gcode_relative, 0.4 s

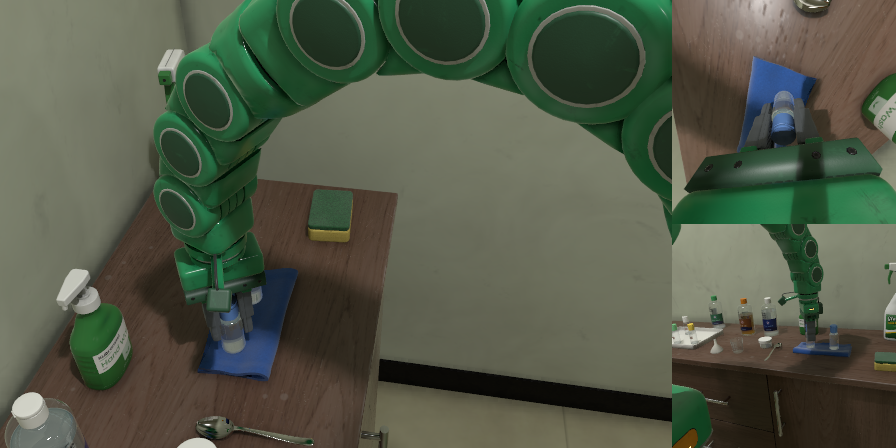R 277 602 850, 0 -1 -100, -50 87 -1, 29. Camera -236 378 1473, 75 13 -65, 17 -99 0

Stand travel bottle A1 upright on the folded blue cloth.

G91 G1 X0.0 Y0.3 Z-0.2 A0.0 B0.0 C-0.5 S52.1
